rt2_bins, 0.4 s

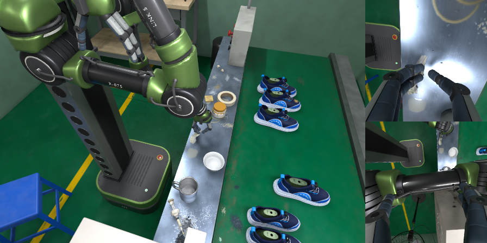R 262 -217 1399, 0 0 -100, 100 0 0, 126, tips 0 -75 146, 12 74 147, -12 74 147. L 461 74 782, 0 0 -100, 100 1 0, 8, tips 0 13 146, 12 -13 147, -12 -12 147. Camera 573 -612 1680, -19 61 -77, 96 29 -1

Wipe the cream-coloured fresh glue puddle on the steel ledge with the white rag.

0 128 128 128 128 128 128 0 128 128 128 128 128 128 128 128 128 128 128 128 128 127 127 255 128 125 127 128 131 127 128 131 127
